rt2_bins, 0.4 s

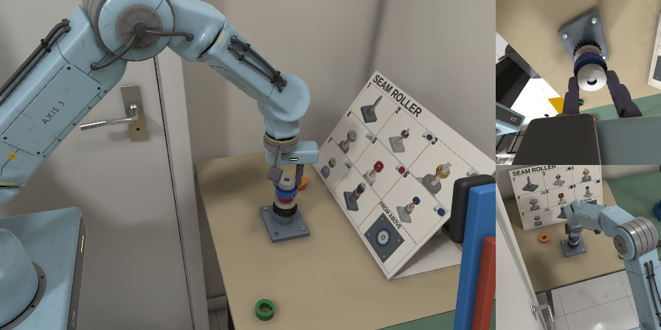R 611 126 134, 0 0 -100, 98 -20 0, 37. Base. Camera 384 -504 668, 20 78 -60, 97 -24 0

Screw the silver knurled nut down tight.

0 130 132 129 128 128 68 255 128 128 128
